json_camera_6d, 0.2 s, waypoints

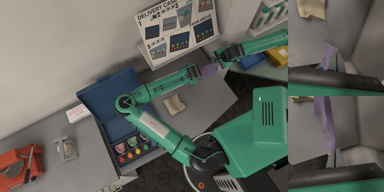R 423 -202 1237, -16 9 98, -45 -89 1, 3. L 262 -123 1230, 9 -3 100, -45 -89 1, 2. Base. Camera 1365, -14 -37 -92
{"right": {"position": [0.423, -0.202, 1.237], "rotation": [-0.881, 0.437, -0.180, -0.446, -0.895, 0.009], "gripper": 0.003}, "left": {"position": [0.262, -0.123, 1.230], "rotation": [-0.890, 0.445, 0.098, -0.446, -0.895, 0.012], "gripper": 0.002}, "base": [0.000, 0.000, 0.000]}

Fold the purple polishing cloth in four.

{"right": {"position": [0.408, -0.231, 1.253], "rotation": [-0.873, 0.455, -0.179, -0.437, -0.890, -0.130], "gripper": 0.002}, "left": {"position": [0.246, -0.151, 1.246], "rotation": [-0.900, 0.425, 0.095, -0.435, -0.892, -0.127], "gripper": 0.001}, "base": [0.000, 0.000, 0.000]}
